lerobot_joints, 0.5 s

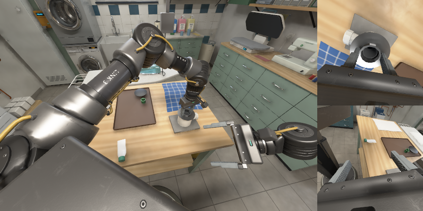R joints 57 40 -42 134 -64 19 -131, 345 -57 261, -26 85 -45, 78 46 42, 110. L joints 108 0 -128 79 -55 24 -140, 584 69 119, 0 0 -100, -77 64 0, 56. Torso joints 804. Base. Camera 122 35 621, 62 31 -72, 45 -90 0
{"right_j1.pos": 57.1, "right_j2.pos": 39.9, "right_j3.pos": -42.3, "right_j4.pos": 133.8, "right_j5.pos": -64.2, "right_j6.pos": 19.4, "right_j7.pos": -130.6, "right_grip.pos": 100, "left_j1.pos": 107.6, "left_j2.pos": 0.2, "left_j3.pos": -128.4, "left_j4.pos": 78.6, "left_j5.pos": -55.2, "left_j6.pos": 24.3, "left_j7.pos": -139.8, "left_grip.pos": 51, "t1.pos": 804.2, "forward.pos": 0.0, "left.pos": 0.0, "turn_left.pos": 0.0}

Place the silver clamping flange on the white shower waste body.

{"right_j1.pos": 57.1, "right_j2.pos": 39.9, "right_j3.pos": -42.3, "right_j4.pos": 133.8, "right_j5.pos": -64.2, "right_j6.pos": 19.4, "right_j7.pos": -130.7, "right_grip.pos": 100, "left_j1.pos": 107.6, "left_j2.pos": 0.1, "left_j3.pos": -128.5, "left_j4.pos": 78.4, "left_j5.pos": -55.1, "left_j6.pos": 24.4, "left_j7.pos": -140.0, "left_grip.pos": 61, "t1.pos": 804.3, "forward.pos": 0.0, "left.pos": 0.0, "turn_left.pos": 0.0}
